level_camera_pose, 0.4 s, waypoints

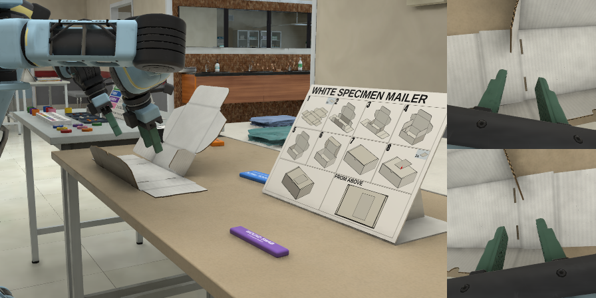R -184 223 1327, 21 91 36, 60 17 -78, 40. L -329 223 1582, 44 90 0, 19 -9 -98, 40. Base. Camera 331, 0 17 98, 100 0 0
R454556582521591536560517422040 L418556645544590500519491402040 B500500500

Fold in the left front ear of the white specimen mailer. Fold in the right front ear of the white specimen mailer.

R456556573510591540524537410040 L411556650551586493488499401040
